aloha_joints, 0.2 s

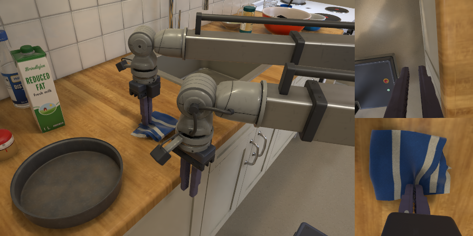R joints -35 222 224 0 -90 -146, 747 313 928, 0 1 -100, -1 100 1, 2. L joints 29 65 49 0 -90 -122, 500 422 928, 1 0 -100, 100 -4 1, 14. Torso joints 677. Camera 282 734 1398, 51 -62 -59, -76 -65 3
[0.511, 0.065, 0.049, 0.004, -1.564, -2.123, 0.18, -0.603, 0.222, 0.224, 0.007, -1.570, -2.553, 0.03, 0.677]

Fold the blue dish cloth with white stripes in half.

[0.512, 0.065, 0.048, 0.004, -1.564, -2.123, 0.18, -0.603, 0.223, 0.225, 0.005, -1.570, -2.553, 0.00, 0.690]
